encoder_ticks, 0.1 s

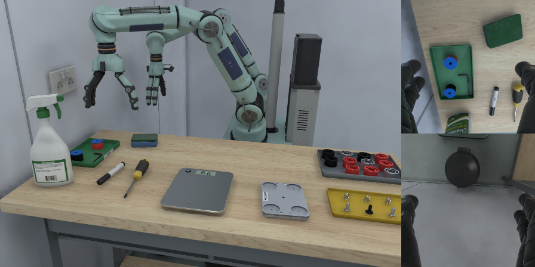R joints -41 37 -4 85 -39 84 -71, 527 70 70, 0 0 -100, 0 100 0, 152, tips 0 -92 177, 15 90 178, -15 90 178. L joints 4 19 -27 66 -42 106 -63, 527 558 170, 0 0 -100, -100 0 0, 149, tips 0 87 176, 15 -84 178, -15 -85 178. Torso joints 332. Camera -28 1621 496, 20 -91 -36, -98 -21 0
1586,2471,2004,3013,1608,3007,1242,152,0,-92,177,15,90,178,-15,90,178,2095,2260,1743,2798,1566,3249,1336,149,0,87,176,15,-84,178,-15,-85,178,332

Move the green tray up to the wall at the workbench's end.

1586,2471,2004,3014,1608,3006,1243,152,0,-92,177,15,90,178,-15,90,178,2084,2247,1744,2818,1559,3247,1347,149,0,87,176,15,-84,178,-15,-85,178,332
